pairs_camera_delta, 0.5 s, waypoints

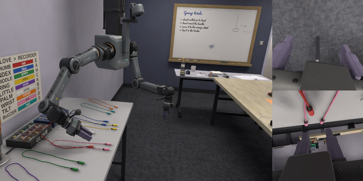R -251 246 1120, 76 58 29, -13 -30 95, 33. L 257 208 1752, -5 96 29, -41 24 -88, 94. Base. Camera 1436, 5 -96 -29

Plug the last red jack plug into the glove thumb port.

R: position x=-1 y=+17 z=-1 rotation rx=+0.0 ry=+1.5 rz=-2.1 | L: position x=+1 y=+0 z=+0 | base forward=+0 left=+0 turn_left=+0.0
